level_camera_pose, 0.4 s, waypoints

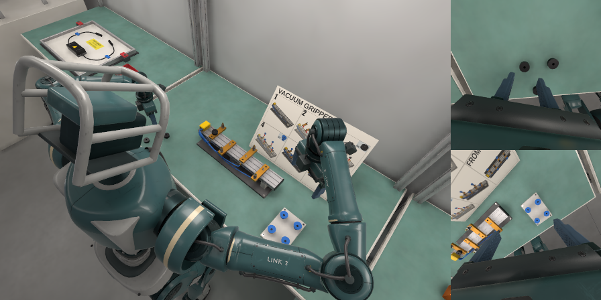R 240 647 387, 0 100 0, 33 0 -94, 110. L -332 844 820, 1 100 0, 46 -1 -89, 46. Base. Camera 923, 0 80 60, 100 0 0
R560662347500600500533500406110 L417711455501600500546499411046 B500500500

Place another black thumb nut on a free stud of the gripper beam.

L417727457500600499547499412046
